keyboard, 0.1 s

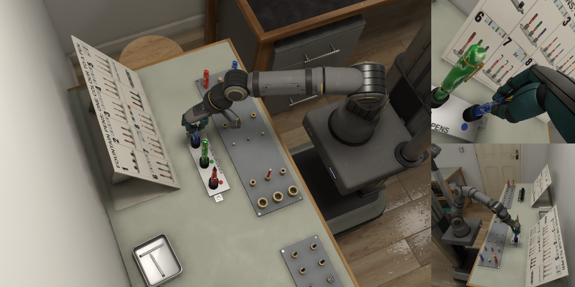R -18 1186 608, 2 100 0, -99 2 -12, 3, tips 12 31 104, 19 48 106, 3 46 105. Base. Camera 2148, 3 90 43, 100 -3 0

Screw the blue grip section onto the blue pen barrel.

> r1 e8 x3
